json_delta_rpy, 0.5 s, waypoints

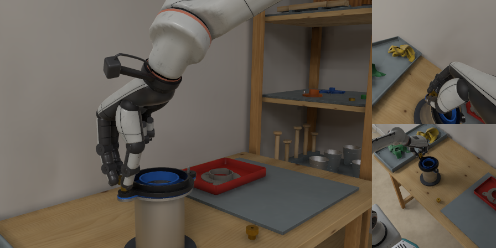R 593 238 189, 4 1 -100, 100 2 4, 12, tips 24 49 177, 34 76 178, 9 88 179, -14 60 80, -31 60 73. Base. Camera 27 574 404, 74 -64 -18, -65 -76 0

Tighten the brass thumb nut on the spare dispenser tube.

{"arm": {"position": {"x": 3.6, "y": -3.9, "z": -1.1}, "rotation": {"roll": -0.6, "pitch": 0.1, "yaw": -45.3}, "grip": 0.00, "thumb": {"thumb_x": 0.2, "thumb_y": 23.7, "thumb_z": -8.7}, "index": {"index_x": -3.0, "index_y": -10.5, "index_z": -4.5}, "middle": {"middle_x": -1.0, "middle_y": -18.0, "middle_z": -8.0}, "ring": {"ring_x": -0.2, "ring_y": 0.4, "ring_z": -0.1}, "little": {"little_x": 0.5, "little_y": 0.0, "little_z": -0.1}}, "base": {"forward": 0.1, "left": -0.1, "turn_left": 0.0}}
